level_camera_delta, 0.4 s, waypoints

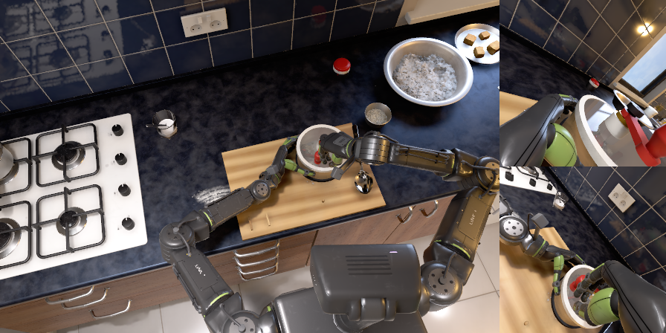R 185 1089 559, 0 100 0, -63 0 78, 4, tips 15 37 124, 23 55 125, 6 56 125, -10 40 66, -22 39 59. L 135 1196 642, 94 26 23, 24 0 -97, 96, tips 15 24 116, 21 -112 121, 4 -111 123, -12 -113 118, -27 -103 103. Base. Camera 1263, -4 89 45, 100 4 0

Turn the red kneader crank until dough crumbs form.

R430500560500500500501t501500500i501501500m500501500r500500500l500500500 L502500500501501500500t501499500i501507502m500503500r500501500l500499500 B500500500
